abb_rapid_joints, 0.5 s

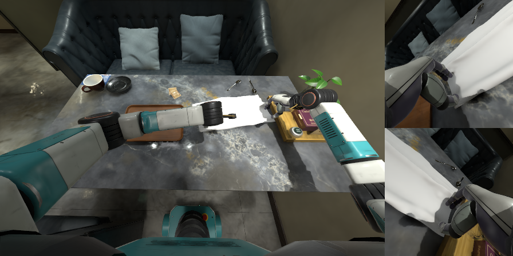R joints 17 45 -9 88 50 -58 -7, 542 -394 46, 0 0 -100, 98 19 0, 44, tips 15 18 122, 23 77 123, 6 77 123, -8 31 78, -18 32 70. L joints 53 15 -83 99 13 -92 90, 479 -51 47, 1 0 -100, -98 -19 -1, 44, tips 15 -18 122, 24 -77 123, 7 -77 122, -9 -32 78, -18 -32 70. Torso joints 409. Camera 115 1 563, 53 1 -85, 2 -100 0
T_ROB_R: MoveAbsJ [16.5,44.7,-9.4,87.6,49.8,-58.0,-7.0], vmax, fine, tool0;
T_ROB_R: g_MoveTo 44.0;
T_ROB_R: Set_thumb [14.7,18.2,121.6];
T_ROB_R: Set_index [23.4,77.1,123.0];
T_ROB_R: Set_middle [6.5,77.3,123.0];
T_ROB_R: Set_ring [-8.3,31.2,78.2];
T_ROB_R: Set_little [-18.0,32.0,70.4];
T_ROB_L: MoveAbsJ [52.7,14.5,-82.7,98.5,13.3,-92.3,90.2], vmax, fine, tool0;
T_ROB_L: g_MoveTo 44.1;
T_ROB_L: Set_thumb [14.9,-18.0,121.9];
T_ROB_L: Set_index [23.9,-77.0,123.3];
T_ROB_L: Set_middle [6.6,-77.2,122.5];
T_ROB_L: Set_ring [-8.6,-31.7,78.3];
T_ROB_L: Set_little [-18.2,-32.1,70.3];
Set_torso [409.5];

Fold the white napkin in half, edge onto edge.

T_ROB_R: MoveAbsJ [16.6,42.9,-10.5,83.6,49.4,-54.9,-9.3], vmax, fine, tool0;
T_ROB_R: g_MoveTo 43.9;
T_ROB_R: Set_thumb [14.8,18.0,121.7];
T_ROB_R: Set_index [23.4,77.2,123.0];
T_ROB_R: Set_middle [6.4,77.3,122.9];
T_ROB_R: Set_ring [-8.3,31.1,77.6];
T_ROB_R: Set_little [-17.7,32.2,70.7];
T_ROB_L: MoveAbsJ [50.7,14.1,-83.7,94.9,11.1,-88.8,90.7], vmax, fine, tool0;
T_ROB_L: g_MoveTo 44.0;
T_ROB_L: Set_thumb [15.0,-17.7,121.9];
T_ROB_L: Set_index [23.8,-77.0,123.2];
T_ROB_L: Set_ring [-8.5,-31.0,77.4];
T_ROB_L: Set_little [-17.8,-32.7,70.2];
